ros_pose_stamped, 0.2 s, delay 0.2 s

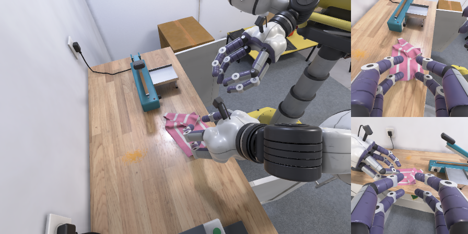R 719 -146 1022, 85 -14 -50, -17 -99 0, 32, tips 30 -29 234, 29 29 234, -29 29 235, -29 -29 235. L 896 -81 937, -10 -69 -72, -99 14 0, 37, tips 29 31 234, 29 -31 235, -29 -31 234, -29 31 234. Camera 1152 144 1469, -34 -51 -79, -76 64 -8
right_pose: {position: {x: 0.7188, y: -0.1457, z: 1.0221}, orientation: {x: 0.863, y: -0.072, z: 0.498, w: 0.042}}
right_gripper: {position: 0.0325}
right_thumb: {thumb_x: 0.0295, thumb_y: -0.0291, thumb_z: 0.2344}
right_index: {index_x: 0.0295, index_y: 0.0290, index_z: 0.2343}
right_middle: {middle_x: -0.0295, middle_y: 0.0293, middle_z: 0.2347}
right_ring: {ring_x: -0.0295, ring_y: -0.0295, ring_z: 0.2346}
left_pose: {position: {x: 0.8960, y: -0.0806, z: 0.9366}, orientation: {x: 0.609, y: -0.698, z: 0.246, w: 0.286}}
left_gripper: {position: 0.0372}
left_thumb: {thumb_x: 0.0295, thumb_y: 0.0314, thumb_z: 0.2345}
left_index: {index_x: 0.0295, index_y: -0.0314, index_z: 0.2347}
left_middle: {middle_x: -0.0295, middle_y: -0.0314, middle_z: 0.2343}
left_ring: {ring_x: -0.0295, ring_y: 0.0313, ring_z: 0.2344}

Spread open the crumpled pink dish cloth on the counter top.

right_pose: {position: {x: 0.7188, y: -0.1456, z: 1.0221}, orientation: {x: 0.863, y: -0.072, z: 0.498, w: 0.042}}
right_gripper: {position: 0.0327}
right_thumb: {thumb_x: 0.0295, thumb_y: -0.0291, thumb_z: 0.2345}
right_index: {index_x: 0.0295, index_y: 0.0289, index_z: 0.2343}
right_middle: {middle_x: -0.0295, middle_y: 0.0292, middle_z: 0.2348}
right_ring: {ring_x: -0.0295, ring_y: -0.0302, ring_z: 0.2346}
left_pose: {position: {x: 0.8838, y: -0.0816, z: 0.9262}, orientation: {x: 0.588, y: -0.704, z: 0.244, w: 0.317}}
left_gripper: {position: 0.0493}
left_thumb: {thumb_x: 0.0295, thumb_y: 0.0376, thumb_z: 0.2345}
left_index: {index_x: 0.0295, index_y: -0.0376, index_z: 0.2347}
left_middle: {middle_x: -0.0295, middle_y: -0.0376, middle_z: 0.2343}
left_ring: {ring_x: -0.0295, ring_y: 0.0373, ring_z: 0.2344}
